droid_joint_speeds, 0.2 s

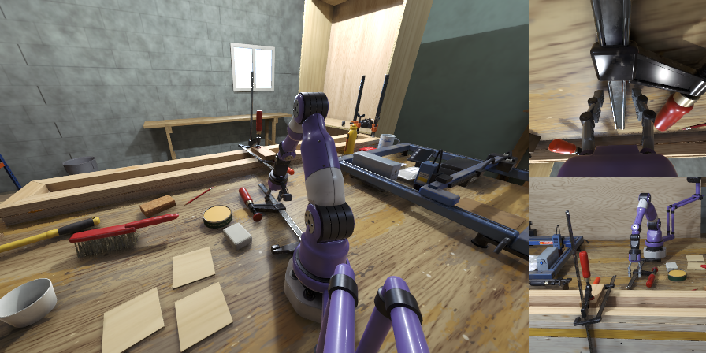R joints 62 30 111 -4 21 -9, 194 -324 18, 20 -23 -95, 77 64 1, 44. Camera 28 312 438, 27 -86 -43, -95 -30 0

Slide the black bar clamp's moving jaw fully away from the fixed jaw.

[0.01, 0.01, 0.00, -0.01, 0.00, 0.00, 0.80]
